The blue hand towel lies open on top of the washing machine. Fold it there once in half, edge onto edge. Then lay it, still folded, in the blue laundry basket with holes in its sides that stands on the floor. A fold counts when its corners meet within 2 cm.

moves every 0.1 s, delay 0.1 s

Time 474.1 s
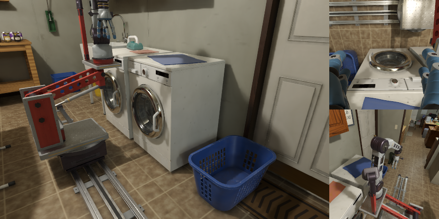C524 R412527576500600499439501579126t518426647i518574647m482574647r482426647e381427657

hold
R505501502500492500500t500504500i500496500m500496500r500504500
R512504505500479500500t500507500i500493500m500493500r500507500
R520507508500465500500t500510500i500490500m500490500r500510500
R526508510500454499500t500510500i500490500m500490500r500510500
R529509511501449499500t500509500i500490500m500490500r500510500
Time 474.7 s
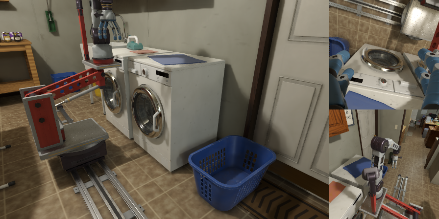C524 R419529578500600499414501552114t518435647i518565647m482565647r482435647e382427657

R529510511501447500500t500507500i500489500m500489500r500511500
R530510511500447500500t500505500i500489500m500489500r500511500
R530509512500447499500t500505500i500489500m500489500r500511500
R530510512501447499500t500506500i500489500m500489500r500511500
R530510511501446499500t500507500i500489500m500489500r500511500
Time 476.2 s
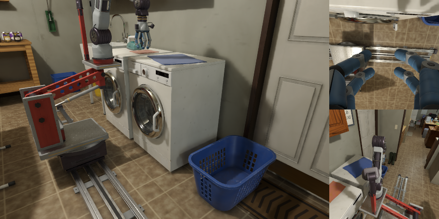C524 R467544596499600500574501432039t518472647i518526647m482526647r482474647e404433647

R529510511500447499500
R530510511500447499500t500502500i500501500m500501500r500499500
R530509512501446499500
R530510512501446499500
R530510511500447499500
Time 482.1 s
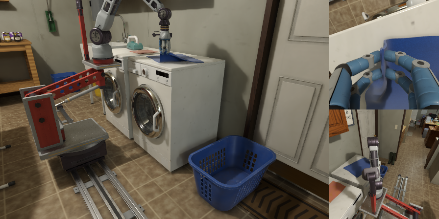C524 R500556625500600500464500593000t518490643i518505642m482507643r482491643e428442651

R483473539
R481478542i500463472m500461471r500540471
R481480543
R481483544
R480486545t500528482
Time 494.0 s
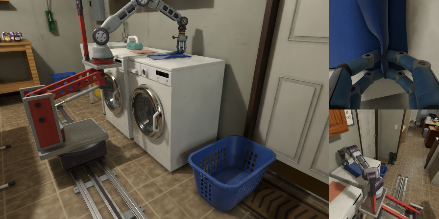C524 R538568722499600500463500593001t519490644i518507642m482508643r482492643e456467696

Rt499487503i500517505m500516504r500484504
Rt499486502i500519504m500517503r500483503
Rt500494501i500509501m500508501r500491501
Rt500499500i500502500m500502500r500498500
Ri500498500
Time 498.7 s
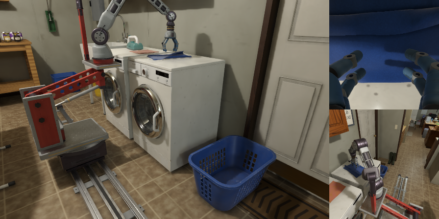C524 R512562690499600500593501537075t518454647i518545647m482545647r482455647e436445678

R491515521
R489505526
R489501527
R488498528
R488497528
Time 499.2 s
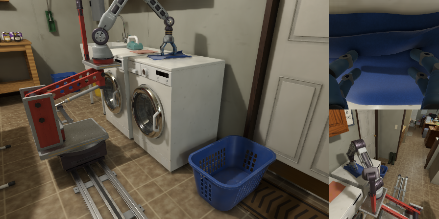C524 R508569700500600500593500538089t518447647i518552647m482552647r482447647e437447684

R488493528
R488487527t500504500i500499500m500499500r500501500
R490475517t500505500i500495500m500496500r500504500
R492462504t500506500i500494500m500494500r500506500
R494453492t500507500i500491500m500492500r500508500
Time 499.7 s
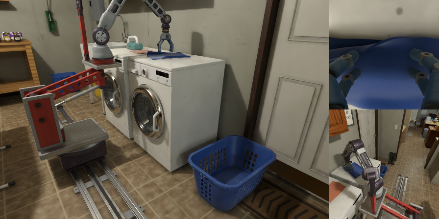C524 R502563714500600500593500538085t518450647i518551647m482552647r482448647e431444689

R495451485t500508500i500494500m500490500r500510500
R496458484t500507500i500493500m500489500r500511500
R497469488t500505500i500495500m500495500r500505500
R499484494t500504500i500495500m500495500r500505500
Rt500504500i500495500
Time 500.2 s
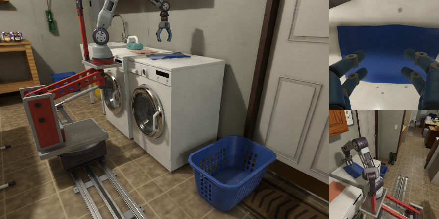C524 R499540708500600500593500537065t518460647i518541647m482539647r482461647e419436683

Rt500507499i500490499m500489499r500511499
R500500500t500501500i500499500m500499500r500501500
R500500500500499500500t500501500i500498500m500499500r500501500
R496502500500493500500t500503500i500497500m500499500r500501500
R491505500500486500500t500505500i500495500m500495500r500505500
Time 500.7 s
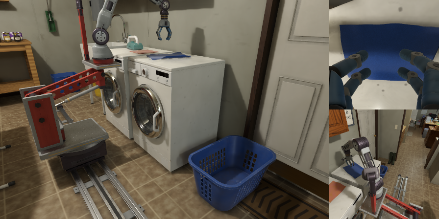C524 R499539707500600500592500538054t518465647i518535646m482534647r482466647e418436682

R486508500500478500500t500505500i500495500
R483509500500473500500t500505500i500495500m500495500r500505500
R481509500501470500500t500504500i500495500m500496500r500504500
R481510501501470500500t500505499i500493499m500492499r500508499
R481510501500470500500t500514496i500480494m500479494r500521494
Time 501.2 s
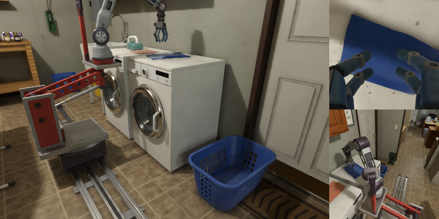C524 R492543707500600500570500572040t518473646i518528646m482528647r482472647e414434682

R481510500500469500500t500500501i500499500m500499500r500501500
R481510500500469500500t500497501m500505501r500495501
R481510500500470500500
R481510500501470500500
R481510500501470501500
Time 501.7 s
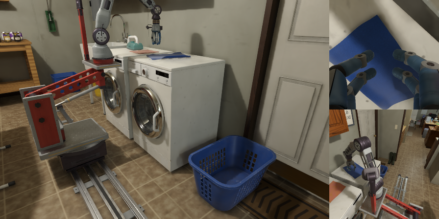C524 R482548708500600500521500598033t518475646i518524646m482524646r482476646e409432681

R481510500500470501500
R482511500500470500500
R482517499500476500500
R483524497500484500500
R486525497500492500500
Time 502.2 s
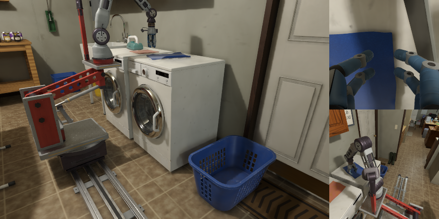C524 R472555708500600500469500595035t518474646i518525646m482526646r482474646e405431681

R491520497
R495512498
hold
hold
hold
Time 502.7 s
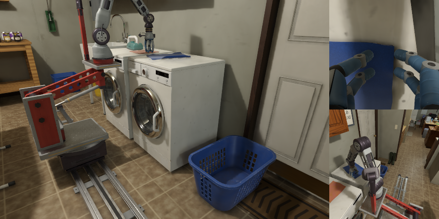C524 R467564707500600500462500593035t518474646i518525646m482526646r482474646e408432683

R510498504500508500500t500496500i500504500m500504500r500496500
R521496508500517500500t500493500i500508500m500507500r500493500
R530494512500524500500t500490500i500510500m500510500r500490500
R536492514500529500500
R539492516500531500500
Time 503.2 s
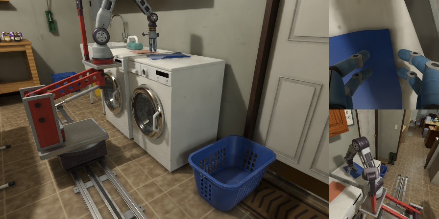C524 R477561710500600500488500599051t518466646i518533646m482533646r482467646e412434684

R539493516500532500500
R539494516499532500500
R540495516499531500500
R541498517500530499500
R541501517500530499500
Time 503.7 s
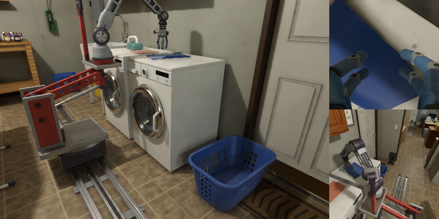C524 R498558718499600500545501589056t518464646i518535646m482536646r482464646e425441689

R541504516500529500500
R541505516500528500500
R542506517500527499500
R540506517500526499500
R533505513500522499500
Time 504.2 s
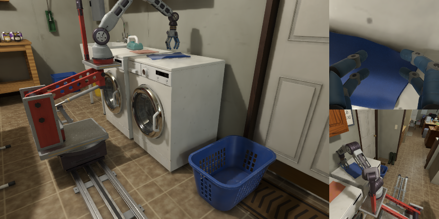C524 R520560727499600500583501555056t518464646i518535646m482536646r482464646e441453696

R524503509500516499500
R512501505500509499500
R504501502
hold
hold
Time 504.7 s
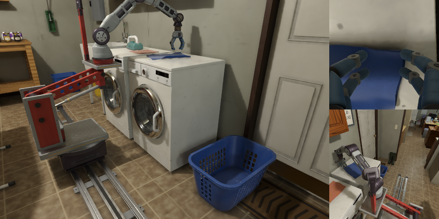C524 R529561730500600500593500537056t518464646i518536646m482536646r482464646e449461699

R498507502
R497515505
R496519508
R496518509
R496515508
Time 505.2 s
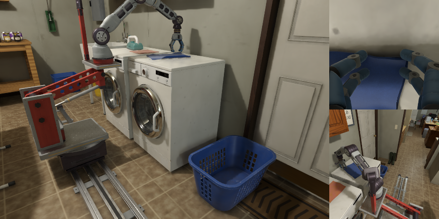C524 R528567733500600500593500537056t518464646i518536646m482536646r482464646e450462700

R497510507
R498505504
R499501502
R498489499
R495476497m500500501r500500501
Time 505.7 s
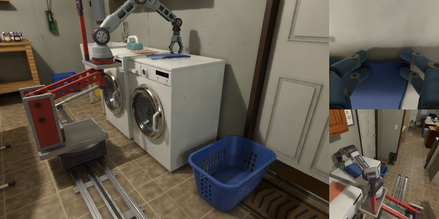C524 R527570735500600500593500537056t518464646i518536646m482536646r482464646e450464702

R487466490
R478466483
R469476475500501500500
R463489469500502501500
R460495466
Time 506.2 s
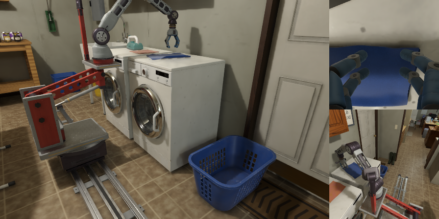C524 R515556727500600501593499536056t518464646i518536646m482536647r482464647e440452696

R460497465500501501500
R459497465499502500500
R460498465
R461501467
R464507470500501501500
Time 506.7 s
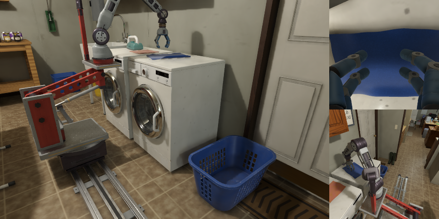C524 R494555709500600500594499534056t518464646i518536646m482536647r482464647e422438685

R468515473
R473521477
R479520483
R485514488
R492507494
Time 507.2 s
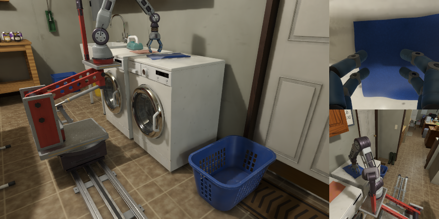C524 R479563697500600500594500533056t518464646i518536646m482536647r482464647e415434680

hold
hold
R501500500
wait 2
R500504500
R500511500
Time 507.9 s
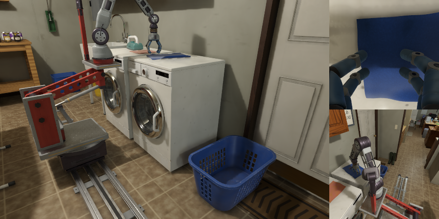C524 R478564696500600500594500533056t518464646i518536646m482536647r482464647e415434680

R500515500
R500515500
R500511500
R500507500
Rt500503500i500497500m500496499r500504499
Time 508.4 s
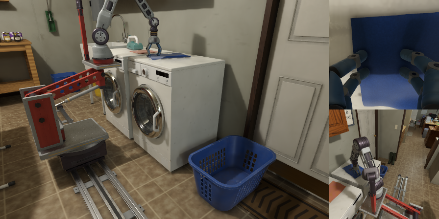C524 R478571696500600500594500533056t518464646i518536646m482536647r482464647e419436681

R502502501t500507499i500490499m500489498r500511498
R503502502t500522494i500469491m500468490r500532490
R504503502t500535487i500453479m500452478r500548478
R504502501t500536483i500453473m500453473r500547473
R505501501t500525489i500469483m500467482r500534481
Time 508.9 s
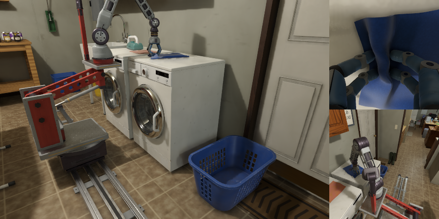C524 R479571696500600500594500533011t518484642i518510640m482512640r482488641e421437681

R504501502t500521491i500475488m500473487r500530485
R504502502t501518493i500478491m500476490r500527488
R504502502t501525487i500469482m500467480r500537478
R505502501t501527486i500467480m500465478r500539476
R505502501t500528484i500466478m500464476r500540474
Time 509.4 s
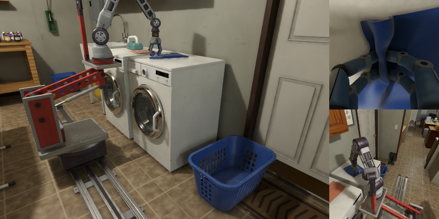C524 R481572697499600500594500533006t518486643i518508641m482509641r482487642e422438682

R504503502t500529483i500465477m500464475r500541473
R504503502m500463475
R504502502
R503502501i500465476
hold
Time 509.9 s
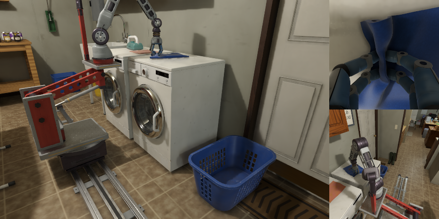C524 R484572698499600500594501533004t518487643i518508641m482509642r482487642e424438682

R501503500
hold
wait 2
R500494500
R500486500
R500478499m500463474
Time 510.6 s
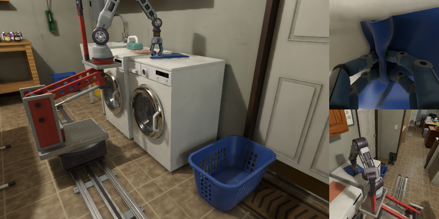C524 R484571698499600500594501533004t518488643i518508641m482508642r482488643e423438682

R499471498t501529483i500465476r500542471
R497462498
R496455497
R494452495t500529482i500464475m500463474
R494451495r500542470
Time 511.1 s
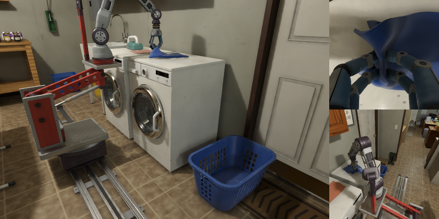C524 R483554697500600500594500533004t518488644i518508641m482508642r482488643e411433679

R493451494
R492451493
R489453491
R487454489
R485455486
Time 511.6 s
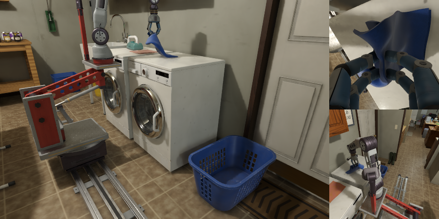C524 R478528693500600500594500533004t518488644i518508641m482508642r482488643e394428674

R484455484
R485456483
R487458482500499500500
R491467485500493500500
R495476488500486500500
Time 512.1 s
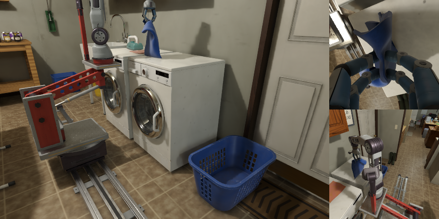C524 R470504685500600501594500534004t518488644i518508641m482508642r482488643e378427670

R499482490500482500500
R500483489500482500500
R501487491499485500500
R501491494499490500500
R501495497500494500500
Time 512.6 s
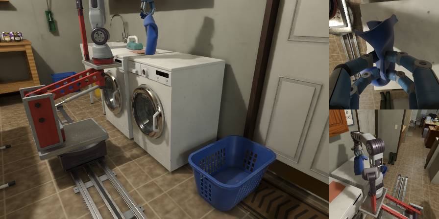C524 R469494679500600500581500558003t518488644i518508641m482508642r482488644e375427670

hold
hold
hold
hold
hold
